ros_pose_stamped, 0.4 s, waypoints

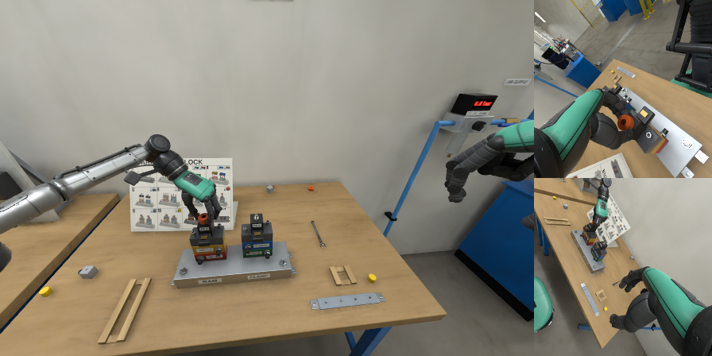R 272 -328 444, -1 -1 -100, 86 50 -1, 54, tips 15 13 124, 24 81 125, 6 81 125, -10 40 66, -21 39 60. L 535 122 222, -2 -2 -100, 34 94 -2, 24, tips 15 -27 124, 24 -66 125, 6 -66 125, -10 -41 57, -22 -41 51. Base. Camera 116 -11 599, 85 -10 -52, -11 -99 1
right_pose: {position: {x: 0.2718, y: -0.3285, z: 0.4443}, orientation: {x: -0.499, y: -0.867, z: 0.005, w: 0.001}}
right_gripper: {position: 0.0536}
right_thumb: {thumb_x: 0.0153, thumb_y: 0.0125, thumb_z: 0.1243}
right_index: {index_x: 0.0236, index_y: 0.0811, index_z: 0.1252}
right_middle: {middle_x: 0.0062, middle_y: 0.0812, middle_z: 0.1248}
right_ring: {ring_x: -0.0098, ring_y: 0.0401, ring_z: 0.0660}
right_little: {little_x: -0.0215, little_y: 0.0394, little_z: 0.0595}
left_pose: {position: {x: 0.5345, y: 0.1216, z: 0.2215}, orientation: {x: -0.171, y: -0.985, z: 0.010, w: 0.010}}
left_gripper: {position: 0.0239}
left_thumb: {thumb_x: 0.0149, thumb_y: -0.0270, thumb_z: 0.1242}
left_index: {index_x: 0.0237, index_y: -0.0656, index_z: 0.1251}
left_middle: {middle_x: 0.0063, middle_y: -0.0661, middle_z: 0.1252}
left_ring: {ring_x: -0.0097, ring_y: -0.0414, ring_z: 0.0566}
left_little: {little_x: -0.0218, little_y: -0.0414, little_z: 0.0511}
base: {forward: 0.0000, left: 0.0000, turn_left: 0.000}

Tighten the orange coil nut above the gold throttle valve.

right_pose: {position: {x: 0.2708, y: -0.3282, z: 0.4444}, orientation: {x: -0.499, y: -0.867, z: 0.005, w: 0.001}}
right_gripper: {position: 0.0541}
right_thumb: {thumb_x: 0.0154, thumb_y: 0.0126, thumb_z: 0.1243}
right_ring: {ring_x: -0.0099, ring_y: 0.0402, ring_z: 0.0654}
right_little: {little_x: -0.0213, little_y: 0.0394, little_z: 0.0595}
left_pose: {position: {x: 0.5347, y: 0.1219, z: 0.2231}, orientation: {x: -0.127, y: -0.992, z: 0.009, w: 0.010}}
left_gripper: {position: 0.0108}
left_thumb: {thumb_x: 0.0146, thumb_y: -0.0263, thumb_z: 0.1242}
left_index: {index_x: 0.0230, index_y: -0.0659, index_z: 0.1253}
left_middle: {middle_x: 0.0064, middle_y: -0.0656, middle_z: 0.1253}
left_ring: {ring_x: -0.0093, ring_y: -0.0410, ring_z: 0.0570}
left_little: {little_x: -0.0215, little_y: -0.0413, little_z: 0.0512}
